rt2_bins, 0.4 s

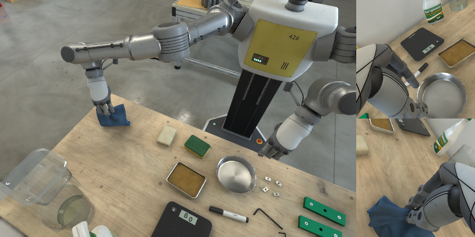R 602 -532 112, 0 -1 -100, 75 66 -1, 0, tips 17 42 135, 26 56 136, 7 56 135, -11 52 132. L 550 70 194, -3 -17 -99, -98 21 0, 17, tips 15 -28 134, 16 -74 136, 7 -47 80, -11 -43 71. Camera 948 -49 759, -54 -26 -80, -44 90 1

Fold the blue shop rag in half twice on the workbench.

0 128 128 121 128 128 128 255 128 128 128 128 128 128 128 128 128 128 128 128 128 128 128 128 128 128 214 128 128 128 128 128 128 128 128 128 128 128 128
